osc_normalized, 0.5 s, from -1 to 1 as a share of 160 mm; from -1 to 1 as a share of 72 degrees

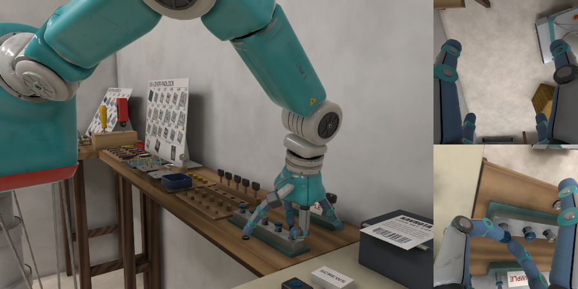R 303 -580 34, 17 21 -96, 67 69 27, 11, tips 0 -12 111, 81 0 120, 0 12 111, -87 0 116. L 269 502 236, 0 0 -100, 42 -91 0, 126, tips 0 73 123, 73 0 123, 0 -73 123, -73 0 123. Base. Camera -240 -864 294, 75 64 -18, 65 -76 0

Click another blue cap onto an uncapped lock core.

[-0.003, 0.005, -0.022, -0.115, 0.113, 0.000, 1.00, 0.000, 0.000, 0.000, 0.000, 0.000, 0.000, 0.000, 0.000, 0.000, 0.000, 0.000, 0.000, 0.000, 0.000, 0.000, 0.000, 0.000, 0.000, -1.00, 0.000, 0.000, 0.000, 0.000, 0.000, 0.000, 0.000, 0.000, 0.000, 0.000, 0.000, 0.000, 0.000, 0.000, 0.000]
